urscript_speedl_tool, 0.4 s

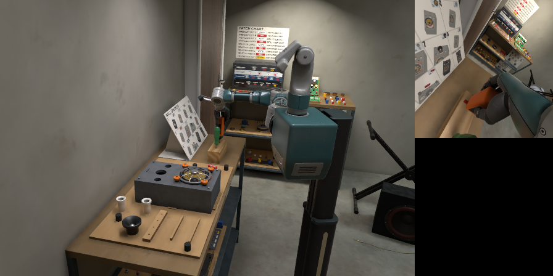R 81 649 1836, 0 100 0, 26 0 97, 36, tips 16 21 124, 20 73 125, 3 72 125, -13 71 122, -28 70 109. Base. Camera 836, 1 37 93, 100 -2 0

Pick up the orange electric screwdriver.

speedl(in_tool([-0.001, -0.002, -0.054, 0.00, 0.00, 0.00]), a=5)
rq_move(199)
set_thumb([0.000, 0.000, 0.000])
set_index([0.000, 0.000, 0.000])
set_middle([0.000, 0.000, 0.000])
set_ring([0.000, 0.000, 0.000])
set_little([0.000, 0.000, 0.000])
set_base([0.000, 0.000, 0.000])
